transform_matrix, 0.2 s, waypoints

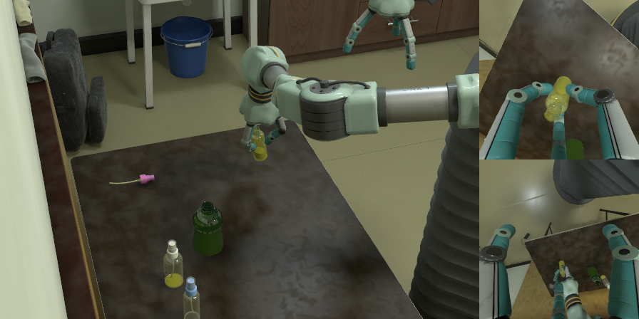R 390 -22 350, 0 0 -100, 0 100 0, 142, tips 0 -82 147, 71 41 147, -71 41 147. L 613 128 118, 10 -19 -98, -93 -38 -3, 28, tips 0 20 146, 18 -10 146, -22 -13 146. Camera 43 1376 1146, 35 -70 -62, -89 -46 2
right matrix: -1.000 0.000 -0.003 0.390 0.000 1.000 -0.001 -0.022 0.003 -0.001 -1.000 0.350; gripper: 0.142; thumb: 0.000 -0.082 0.147; index: 0.071 0.041 0.147; middle: -0.071 0.041 0.147
left matrix: 0.364 -0.926 0.104 0.613 -0.907 -0.377 -0.189 0.128 0.214 -0.026 -0.977 0.118; gripper: 0.028; thumb: 0.000 0.020 0.146; index: 0.018 -0.010 0.146; middle: -0.022 -0.013 0.146

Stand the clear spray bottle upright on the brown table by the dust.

right matrix: -1.000 0.001 -0.002 0.390 0.001 1.000 -0.001 -0.022 0.002 -0.001 -1.000 0.350
left matrix: 0.175 -0.972 0.158 0.607 -0.972 -0.195 -0.127 0.118 0.155 -0.131 -0.979 0.098; gripper: 0.013; thumb: 0.000 0.011 0.142; index: 0.005 -0.004 0.141; middle: -0.008 -0.005 0.140
